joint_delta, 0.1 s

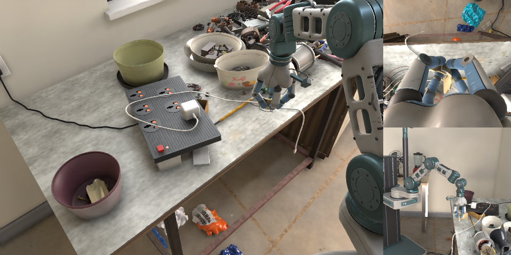R joints -13 -4 38 84 0 58 -71, 654 167 93, 0 0 -100, 3 100 0, 22, tips 0 -18 159, 10 0 154, 0 24 158, -19 0 158. Torso joints 530. Camera -88 326 721, 70 10 -70, 9 -99 -6

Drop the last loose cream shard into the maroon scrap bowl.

R500500483482500538500485t500510495i498500498m500486494r511501495
